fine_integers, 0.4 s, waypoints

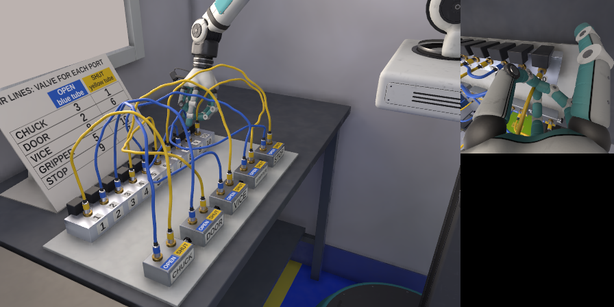R 674 100 952, -2 33 -94, -81 -56 -17, 0, tips 0 -7 133, 89 -29 145, 4 3 131, -6 9 133, -89 -29 145. Base. Camera 51 1040 1442, 42 -77 -47, -88 -47 -1
67417,9995,95197,-25395,12830,2482,0,0,-715,13299,8898,-2902,14486,378,313,13067,-603,854,13286,-8899,-2889,14488,0,0,0

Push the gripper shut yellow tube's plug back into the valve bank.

67196,9987,93664,-25401,12849,2483,0,0,831,11735,8964,-2884,14499,-346,-511,12055,365,-520,11944,-8960,-2879,14511,0,-2,3
